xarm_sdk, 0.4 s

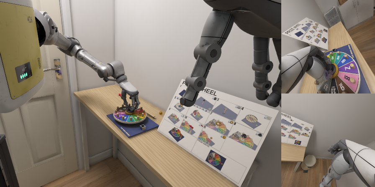R 515 -334 438, 0 0 -100, 100 0 0, 104, tips 9 -10 133, 25 112 135, 7 113 135, -11 113 131. L 455 338 82, 2 0 -100, -75 66 -2, 21, tips 17 -38 132, 26 -74 136, 6 -77 136, -11 -44 64. Base. Camera 359 -524 519, 17 91 -38, 99 -16 5
right.set_servo_cartesian([514.7, -333.8, 437.9, -179.8, -0.1, 90.0])
right.set_gripper_position(850)
right.move_thumb(8.8, -10.0, 133.1)
right.move_index(24.9, 112.2, 134.9)
right.move_middle(6.5, 112.7, 135.3)
right.move_ring(-11.4, 113.1, 131.3)
left.set_servo_cartesian([454.8, 337.8, 81.7, -179.1, 0.5, -131.0])
left.set_gripper_position(173)
left.move_thumb(16.7, -38.4, 132.0)
left.move_index(26.1, -74.1, 136.0)
left.move_middle(6.1, -77.3, 136.4)
left.move_ring(-10.9, -44.4, 63.5)
base.move(0.0, 0.0, 0.0)

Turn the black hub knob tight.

right.set_servo_cartesian([514.6, -333.5, 438.0, -179.8, 0.0, 90.0])
left.set_servo_cartesian([444.0, 345.3, 80.2, -180.1, 0.0, -132.2])
left.set_gripper_position(52)
left.move_thumb(18.8, -62.9, 121.3)
left.move_index(23.1, -52.7, 129.6)
left.move_middle(6.0, -54.6, 127.9)
left.move_ring(-10.9, -46.0, 60.8)
